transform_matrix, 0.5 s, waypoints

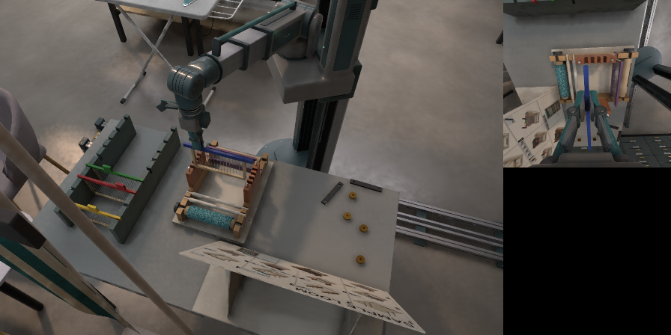R 499 476 290, 0 0 -100, -52 -85 0, 7. Base. Camera 491 1188 1109, -13 -58 -81, -97 22 -1
matrix: 0.854 -0.520 0.001 0.499 -0.520 -0.854 0.002 0.476 0.000 -0.002 -1.000 0.290; gripper: 0.007
base: 0.000 0.000 0.000

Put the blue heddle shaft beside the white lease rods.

matrix: 0.858 -0.513 -0.008 0.500 -0.513 -0.858 0.005 0.476 -0.009 0.000 -1.000 0.214; gripper: 0.000
